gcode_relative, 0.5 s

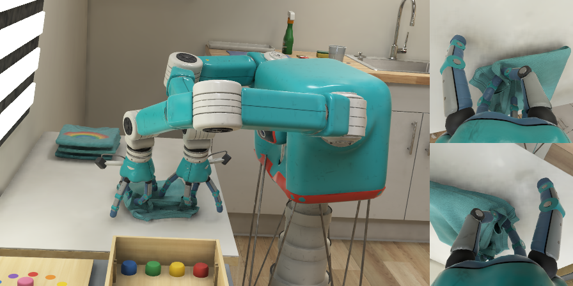R 345 81 773, -1 -22 -98, 44 87 -20, 0, tips 0 -8 120, 75 0 122, 0 5 118, -76 0 122. L 483 77 773, 2 -24 -97, 72 -67 18, 0, tips 0 8 120, 75 0 122, 0 -6 118, -77 0 121. Base. Camera 597 1500 1343, -20 -94 -28, -98 18 8

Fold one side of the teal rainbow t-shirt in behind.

T1 G91 G1 X-0.7 Y2.3 Z0.9
T1 M100 (thumb) 0.0 -20.1 15.6
T1 M100 (index) 14.2 0.0 -7.5
T1 M100 (middle) 0.0 24.9 22.9
T1 M100 (ring) -12.6 0.0 -7.0
T2 G91 G1 X-4.7 Y3.3 Z0.4 A0.0 B0.0 C0.0 S0.0
T2 M100 (thumb) 0.0 20.8 15.6
T2 M100 (index) 13.0 0.0 -7.2
T2 M100 (middle) 0.0 -24.6 23.1
T2 M100 (ring) -11.9 0.0 -7.7
